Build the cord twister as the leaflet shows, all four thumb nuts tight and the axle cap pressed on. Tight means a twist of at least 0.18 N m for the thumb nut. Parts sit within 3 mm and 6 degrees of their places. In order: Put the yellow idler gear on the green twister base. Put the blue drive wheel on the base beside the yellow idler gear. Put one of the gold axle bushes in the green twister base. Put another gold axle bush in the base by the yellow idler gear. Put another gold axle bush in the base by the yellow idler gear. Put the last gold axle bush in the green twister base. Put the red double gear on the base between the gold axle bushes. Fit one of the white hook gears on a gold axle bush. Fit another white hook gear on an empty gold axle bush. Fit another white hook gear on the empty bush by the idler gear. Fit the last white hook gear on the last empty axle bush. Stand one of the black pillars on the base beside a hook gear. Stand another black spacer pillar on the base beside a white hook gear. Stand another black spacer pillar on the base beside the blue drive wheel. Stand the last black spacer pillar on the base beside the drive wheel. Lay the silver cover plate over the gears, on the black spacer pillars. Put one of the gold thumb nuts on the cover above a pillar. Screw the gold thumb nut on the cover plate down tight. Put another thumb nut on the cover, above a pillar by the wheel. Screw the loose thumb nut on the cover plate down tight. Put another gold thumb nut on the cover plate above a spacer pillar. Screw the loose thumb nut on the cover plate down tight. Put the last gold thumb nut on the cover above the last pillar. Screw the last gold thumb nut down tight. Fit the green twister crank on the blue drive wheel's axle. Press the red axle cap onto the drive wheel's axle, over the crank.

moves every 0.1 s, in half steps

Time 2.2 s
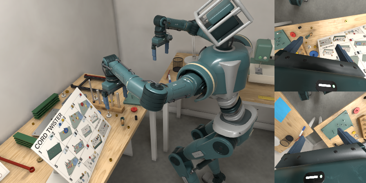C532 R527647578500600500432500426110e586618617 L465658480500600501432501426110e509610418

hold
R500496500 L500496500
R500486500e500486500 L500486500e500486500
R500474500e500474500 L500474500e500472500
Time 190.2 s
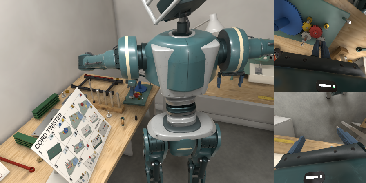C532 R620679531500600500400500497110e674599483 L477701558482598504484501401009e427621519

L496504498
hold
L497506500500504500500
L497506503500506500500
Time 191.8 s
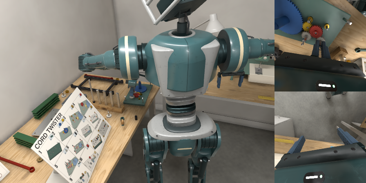C532 R620679530500600500400500497110e674599483 L477701558482598504486501401009e427621518

L497506497
L497506497497500500500
L496506498497494500500
L496506498500494500500
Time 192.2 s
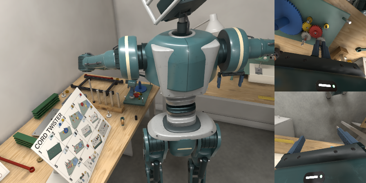C532 R620679531500600500400500497110e674599483 L477701558482598503485501401009e427621518

L494506500500498500500
L494506500499506501500
L494506503
hold
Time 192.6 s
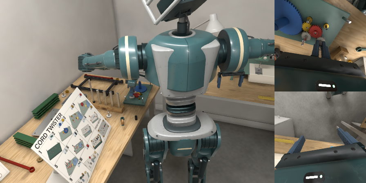C532 R620679530500600500400500497110e674599483 L477701558483598503484501401009e427621518

L496506504500494500500
L496506504500492500500
L497506506501498501500
L497506506501504501500
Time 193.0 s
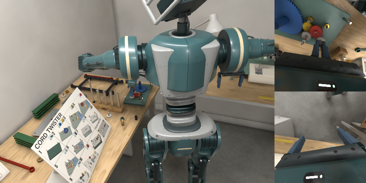C532 R620679530500600500400500497110e674599483 L477701558482598503486500401009e427621518

L500506506501506501500
hold
L500504506501498499500
L501504504501494499500
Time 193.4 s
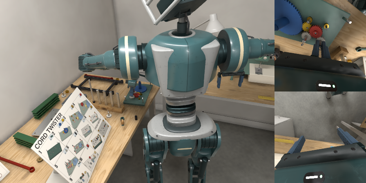C532 R620679530500600500400500497110e674599483 L477701558482598503485500401009e427621518

L503504503
L504504502503502500500
L504504502501508499500
hold
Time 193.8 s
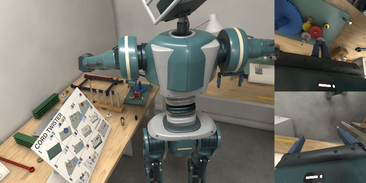C532 R620679530500600500400500497110e674599483 L477701558482598503484501401009e427622518

L504506499500498500500
L503504497500492500500
L502504496
L502506496500502497500
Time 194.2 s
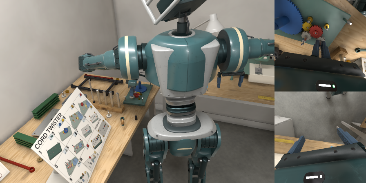C532 R620679531500600500400500497110e674599483 L477701558481598503487501401009e427622518

L500506497500508497500
L499506496
L497506494499500501500
L497506497499494501500
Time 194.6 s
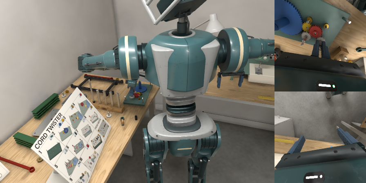C532 R620679531500600500400500497110e674599483 L477701558482598504484502401009e427622518

L496506498497494500500
L494506497499498499500
L496506498500504500500
L497506500499506501500
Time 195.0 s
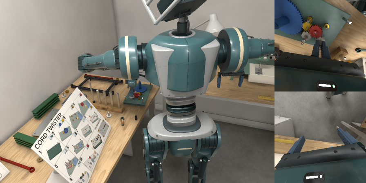C532 R620679531500600500400500497110e674599483 L477701558483598504485501401009e427622518

L496506501
L497506500500496500500
L497506500500492500500
hold
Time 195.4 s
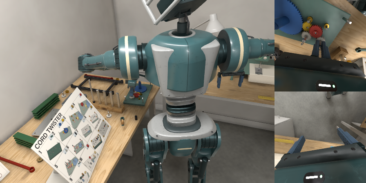C532 R620679530500600500400500497110e674599483 L477701558483598503487501401009e427622518

L497506500499504501500
L497506500500508500500
L499506501
L500506500500496500500
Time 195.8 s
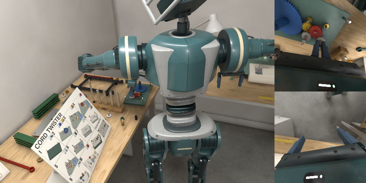C532 R620679530500600500400500497110e674599483 L477701558483598504484501401009e427622518

L499506499500492500500
L497504500
L500504500500502500500
L499506499499508501500
